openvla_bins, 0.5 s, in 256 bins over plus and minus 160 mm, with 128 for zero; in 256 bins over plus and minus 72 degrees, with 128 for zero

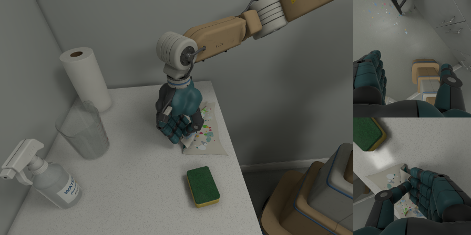R 18 37 625, 6 71 70, -91 -24 33, 0, tips 0 -14 180, 43 6 183, 14 6 183, -14 6 183, -43 6 183. L 504 477 82, 6 71 70, -75 -43 51, 156, tips 0 97 180, 43 -93 183, 14 -93 183, -14 -93 183, -43 -93 183. Camera 516, -6 -71 -70

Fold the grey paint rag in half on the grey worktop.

143 114 97 128 127 128 0 128 128 128 128 128 128 128 128 128 128 128 128 128 128 128 129 128 128 128 128 128 255 128 128 128 128 128 128 128 128 128 128 128 128 128 128 128
